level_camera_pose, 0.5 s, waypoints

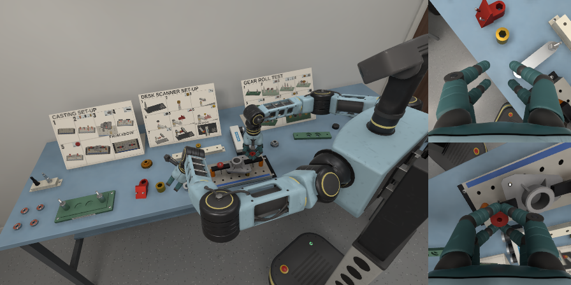R 111 775 758, 0 100 0, -99 0 13, 0, tips 20 -5 130, 19 8 130, -19 6 129, -19 -8 130. L -222 758 609, -45 86 23, 45 0 89, 30, tips 18 23 131, 19 -23 131, -19 -23 132, -19 23 131. Base. Camera 1740, -6 67 74, 100 9 0
R528694439500600500401500513000t500500500i500500500m500500500r500500500 L444689402455586523545500589030t500500500i500500500m500500500r500500500 B500500500

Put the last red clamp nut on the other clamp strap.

R529695440500600500401500513000t499508496i500486493m500489494r500513494 L444689402454586522545501589030
